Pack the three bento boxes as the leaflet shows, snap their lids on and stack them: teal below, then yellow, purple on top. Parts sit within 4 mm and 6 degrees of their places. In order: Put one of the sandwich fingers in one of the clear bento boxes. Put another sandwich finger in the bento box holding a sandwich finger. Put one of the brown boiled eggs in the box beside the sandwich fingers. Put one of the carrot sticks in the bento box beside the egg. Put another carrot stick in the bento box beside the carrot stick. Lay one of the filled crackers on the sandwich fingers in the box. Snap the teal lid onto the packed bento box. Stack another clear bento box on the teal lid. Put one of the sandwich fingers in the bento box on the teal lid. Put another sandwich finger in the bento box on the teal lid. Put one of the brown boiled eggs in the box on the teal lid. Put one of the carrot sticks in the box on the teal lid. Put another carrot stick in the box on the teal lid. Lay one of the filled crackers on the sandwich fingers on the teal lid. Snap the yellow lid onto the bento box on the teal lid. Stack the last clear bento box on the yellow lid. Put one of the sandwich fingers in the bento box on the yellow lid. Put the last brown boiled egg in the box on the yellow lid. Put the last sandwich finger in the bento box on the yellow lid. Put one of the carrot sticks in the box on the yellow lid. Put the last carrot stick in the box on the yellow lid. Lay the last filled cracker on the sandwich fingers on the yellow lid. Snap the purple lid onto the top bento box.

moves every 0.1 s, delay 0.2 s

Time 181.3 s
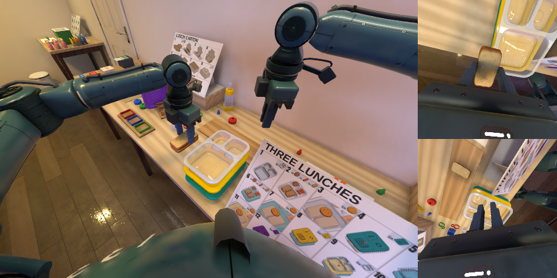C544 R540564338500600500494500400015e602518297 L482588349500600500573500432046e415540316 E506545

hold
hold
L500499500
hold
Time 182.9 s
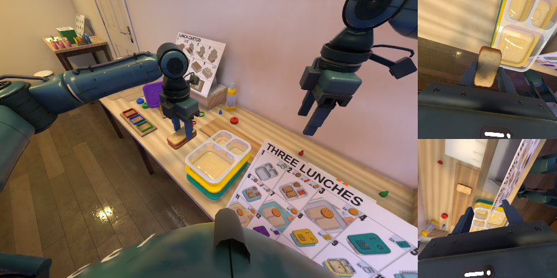C544 R564560325499600500471500404064e622515274 L481581347500600500575500434046e413537316 E506545

R544545479500512500500
R545544479499512499500
R546542479499512499500
R545541478500511500500 L500500500
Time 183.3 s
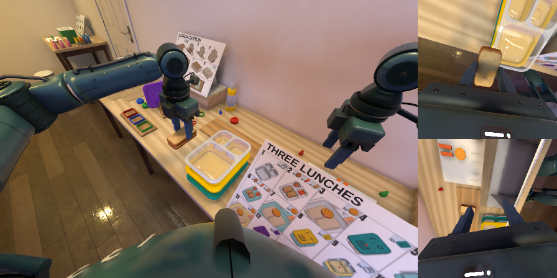C544 R583580316499600500454500411064e633527257 L481581347500600500575500434046e413538316 E506545

R544540478500511500500
R544541480500512500500
R544542483500512499500
R543544484500511499500
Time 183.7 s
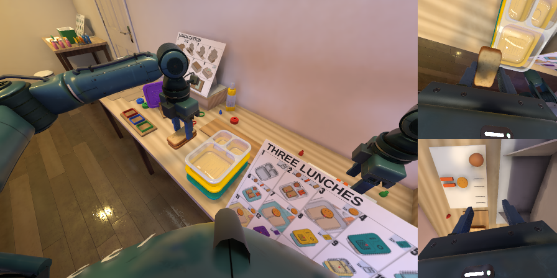C544 R602598306499600500439499421064e636535238 L481581347500600500575500434046e413538316 E506545

R539545485500510500500
R527539489500507500500
R514529493500504499500
R504516497
